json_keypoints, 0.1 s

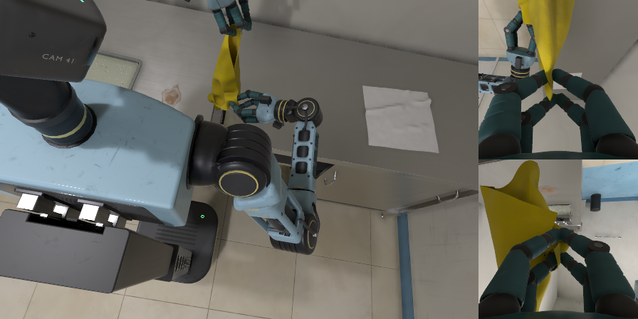R 359 -211 1111, 22 86 -46, -97 22 -4, 0, tips 18 -3 132, 19 7 134, -19 8 132, -19 -4 132. L 439 -186 1333, 6 -48 -87, 100 6 4, 0, tips 19 -2 130, 19 -14 130, -19 -7 131, -19 3 131. Camera -83 -220 1822, 36 -3 -93, 16 -98 9
{"right": {"points": [332.9, -314.1, 1165.9, 368.9, -213.1, 1111.2, 349.5, -208.6, 1110.3], "thumb": [18.4, -2.7, 131.7], "index": [18.6, 6.6, 133.5], "middle": [-18.6, 7.8, 132.3], "ring": [-18.6, -4.1, 132.5]}, "left": {"points": [431.4, -128.3, 1438.3, 449.0, -185.5, 1333.8, 429.0, -186.7, 1333.1], "thumb": [19.4, -1.7, 129.7], "index": [18.6, -13.8, 130.4], "middle": [-18.6, -7.0, 131.3], "ring": [-18.6, 2.7, 131.2]}}

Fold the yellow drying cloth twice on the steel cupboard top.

{"right": {"points": [327.8, -330.3, 1177.5, 367.2, -233.1, 1118.3, 347.8, -228.2, 1117.0], "thumb": [18.5, 20.0, 117.7], "index": [18.6, -28.3, 109.5], "middle": [-18.6, -23.6, 110.7], "ring": [-18.6, 28.6, 109.6]}, "left": {"points": [428.6, -119.2, 1424.2, 453.1, -180.4, 1323.4, 434.0, -187.2, 1324.9], "thumb": [18.6, -18.9, 117.9], "index": [18.6, 15.2, 113.7], "middle": [-18.6, 22.7, 111.1], "ring": [-18.6, -26.1, 110.3]}}
